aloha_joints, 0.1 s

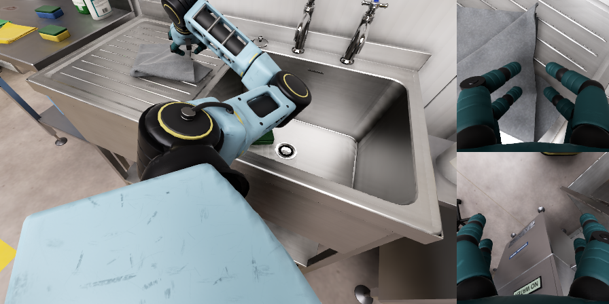R joints 144 54 -126 110 -59 91 136, 418 -242 1033, 0 0 -100, 0 100 0, 112, tips 19 -66 131, 19 66 131, -19 66 131, -19 -66 131. L joints 69 21 78 110 131 83 -130, 185 747 973, 10 66 -74, 99 -14 0, 29, tips 19 23 130, 19 -22 131, -19 -22 131, -19 23 130. Torso joints 609. Camera 78 70 1301, 20 56 -80, 94 -34 0
[1.210, 0.360, 1.353, 1.926, 2.282, 1.446, -2.264, 0.26, 0.019, 0.023, 0.130, 0.019, -0.022, 0.131, -0.019, -0.022, 0.131, -0.019, 0.023, 0.130, 2.521, 0.944, -2.198, 1.915, -1.031, 1.591, 2.375, 1.00, 0.019, -0.066, 0.131, 0.019, 0.066, 0.131, -0.019, 0.066, 0.131, -0.019, -0.066, 0.131, 0.609]

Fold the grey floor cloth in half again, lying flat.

[1.191, 0.340, 1.388, 1.936, 2.303, 1.421, -2.268, 0.18, 0.019, 0.018, 0.129, 0.019, -0.013, 0.129, -0.019, -0.013, 0.128, -0.019, 0.014, 0.128, 2.521, 0.944, -2.198, 1.915, -1.031, 1.591, 2.375, 1.00, 0.019, -0.066, 0.131, 0.019, 0.066, 0.131, -0.019, 0.066, 0.131, -0.019, -0.066, 0.131, 0.609]
